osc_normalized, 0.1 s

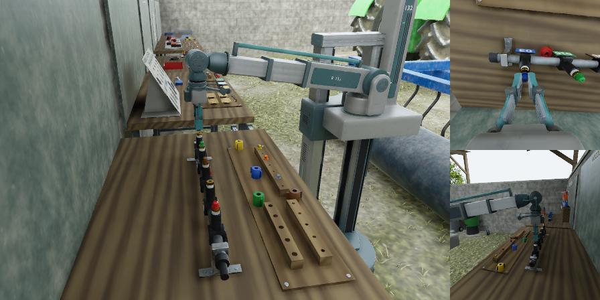R 145 -702 173, 0 -2 -100, 99 10 0, 11. Camera 1237 -783 568, -90 15 -41, 16 99 -1

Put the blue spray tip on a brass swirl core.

[0.002, 0.002, -0.015, 0.000, 0.000, 0.000, 0.82]
